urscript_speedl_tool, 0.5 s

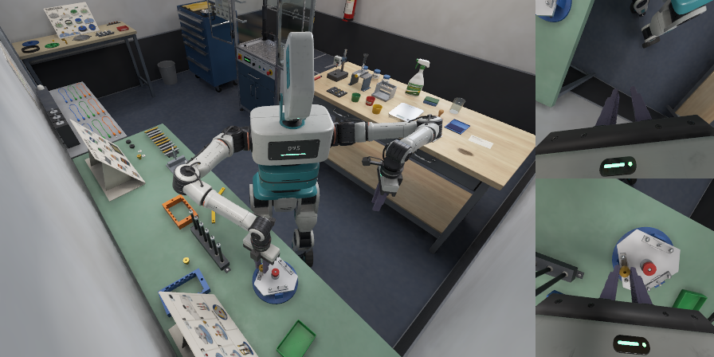R -23 1005 515, 0 100 0, 82 0 -57, 23. L 414 822 679, 0 100 0, 18 0 98, 28. Base. Camera 1935, 0 71 70, 100 0 0

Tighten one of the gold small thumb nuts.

speedl(in_tool([0.000, 0.000, 0.000, 0.00, 0.00, 2.07]), a=5) # right
rq_move(254) # right
speedl(in_tool([0.000, 0.000, 0.000, 0.00, 0.00, 0.00]), a=5) # left
rq_move(200) # left
set_base([0.000, 0.000, 0.000])
